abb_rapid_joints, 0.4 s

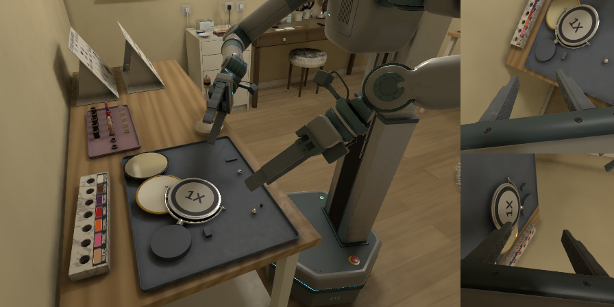R joints 50 20 -85 107 -163 32 -57, 540 199 182, 37 84 -40, 8 40 91, 95. L joints 87 106 -111 133 -136 33 0, 455 508 252, 70 -9 -71, -56 -68 -46, 70. Torso joints 843. Base. Camera 561 920 614, -9 -81 -58, -99 11 0
T_ROB_R: MoveAbsJ [49.9,19.7,-84.9,107.4,-163.1,31.6,-57.0], vmax, fine, tool0;
T_ROB_R: g_MoveTo 95.0;
T_ROB_L: MoveAbsJ [87.0,106.0,-111.4,133.1,-135.7,32.7,-0.2], vmax, fine, tool0;
T_ROB_L: g_MoveTo 69.7;
Set_torso [843.1];
Set_base [0.0,0.0,0.0];

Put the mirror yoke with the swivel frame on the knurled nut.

T_ROB_R: MoveAbsJ [33.8,12.9,-74.9,91.0,-163.5,17.8,-80.3], vmax, fine, tool0;
T_ROB_L: MoveAbsJ [88.7,106.1,-112.9,133.0,-135.3,33.0,-1.0], vmax, fine, tool0;
Set_torso [844.2];
